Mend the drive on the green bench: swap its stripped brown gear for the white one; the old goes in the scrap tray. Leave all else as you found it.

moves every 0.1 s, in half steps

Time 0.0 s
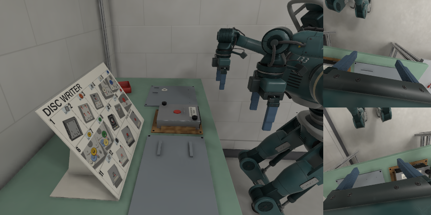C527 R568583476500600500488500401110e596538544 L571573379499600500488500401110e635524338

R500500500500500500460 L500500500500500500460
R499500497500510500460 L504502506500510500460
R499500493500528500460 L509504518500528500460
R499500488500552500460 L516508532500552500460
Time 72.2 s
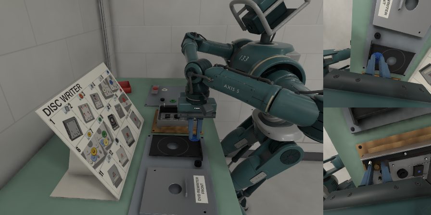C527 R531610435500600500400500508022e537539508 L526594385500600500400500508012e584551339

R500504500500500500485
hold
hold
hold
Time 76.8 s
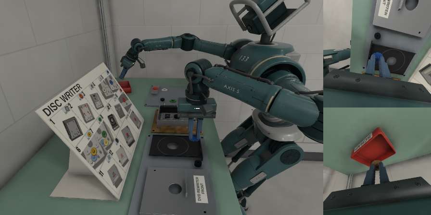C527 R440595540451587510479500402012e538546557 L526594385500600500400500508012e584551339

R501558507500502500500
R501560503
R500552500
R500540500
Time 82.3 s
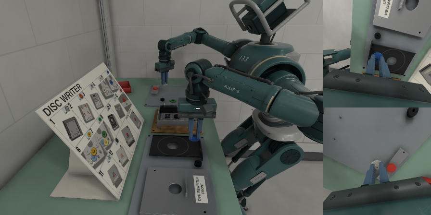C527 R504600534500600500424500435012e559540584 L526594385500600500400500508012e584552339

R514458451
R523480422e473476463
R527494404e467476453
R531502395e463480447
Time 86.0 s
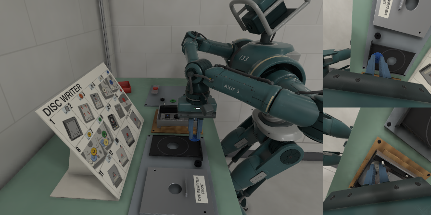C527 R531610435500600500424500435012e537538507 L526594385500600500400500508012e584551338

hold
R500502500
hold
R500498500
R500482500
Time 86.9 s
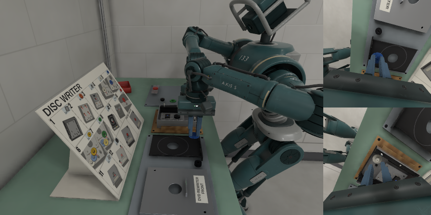C527 R531598437500600500423500436022e538533509 L526594390500600500400500508012e582548339

R494474570500528500500 L503498568
R492492593500538500500e499470588 L505500575e458448524
R489502603500542500500e503474597 L505500575e453452529
R489506608500542500500e506482600 L505500575
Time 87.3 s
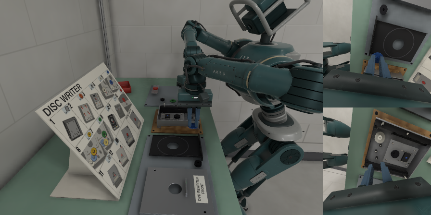C527 R530596454499600500410499456022e538527526 L527594403500600499400500508012e573537344

R491506608501542498500e511488600 L504498577
R490506610501542498500e518488599 L504498577
R490506606501540498500 L505498573
R489506603500540500500 L505500575
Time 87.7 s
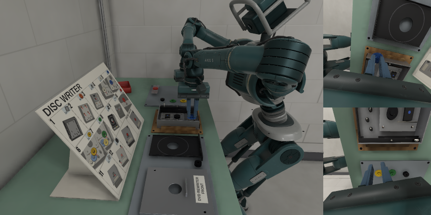C527 R528598479500600499401500489022e542524548 L529594421500600499400500508012e563526354

R492506593502536501500 L505500575
R493504572503528499500 L504500572
R496502547501518498500 L503498568
R498502523500510500500 L502500556
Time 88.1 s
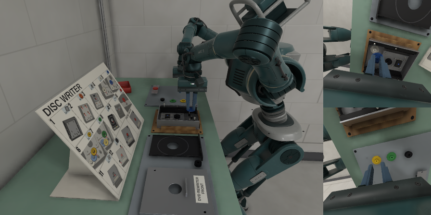C527 R527599493500600499400500508022e548525562 L530594436500600499400500508012e553518367

L503500541e478492534
L501500522
hold
hold
hold
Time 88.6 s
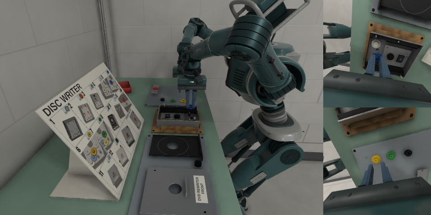C527 R527599493500600500400500509022e548525563 L530594441500600500400500508012e550517372

hold
R500514500 L500518500
R503528499e494504493 L500536500
R504540500 L498552499
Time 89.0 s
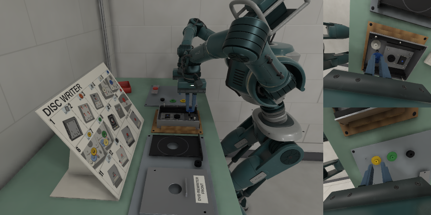C527 R528603493500600500400500508022e547526562 L530599441500600500400500508012e549518372

R504542500 L498554499
R502536501 L499544502
R500528500 L502532501
R500522500 L502524501
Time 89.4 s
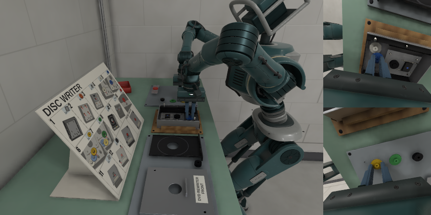C527 R528610493500600500400500508022e545529561 L530607441500600500400500508012e545520374

R500518500 L500518500
R500512500 L500520500
hold
hold
L500512500
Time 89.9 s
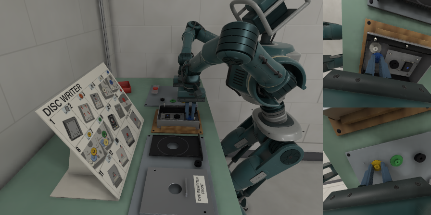C527 R528611493500600500400500509022e545530561 L530607441499600500400499508012e545520375

L500506500
L500502500
L499500502
L499502502
L499506502
L498508499
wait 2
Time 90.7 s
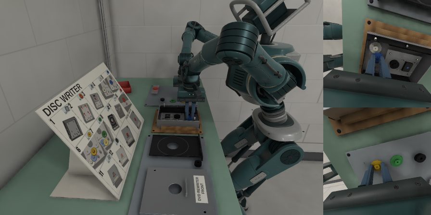C527 R528611493500600500400500508022e545530561 L530607441500600500400500508012e545520375

L498502499
L499498497
L499502497
L501506498
L501508498
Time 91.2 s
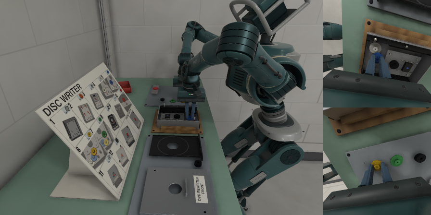C527 R528611493500600500400500508022e545530561 L530607441500600500400500508012e545520374

hold
hold
L498502499
L497498501
L497502501
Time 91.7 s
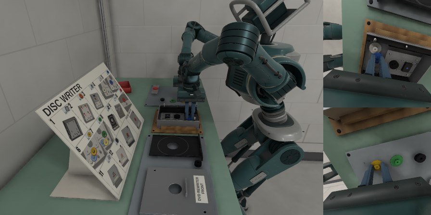C527 R528611493500600500400500508022e545530561 L529607441500600500400500508012e545520374

L499506502
L500508500
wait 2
L502502501
L503498499
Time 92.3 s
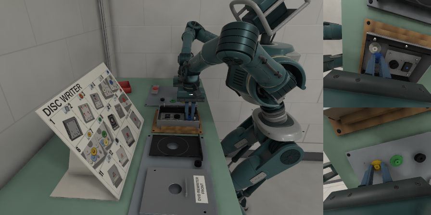C527 R528611493500600500400500508022e545530561 L529607441500600500400500508012e545520375

L503502499
L502508501
hold
hold
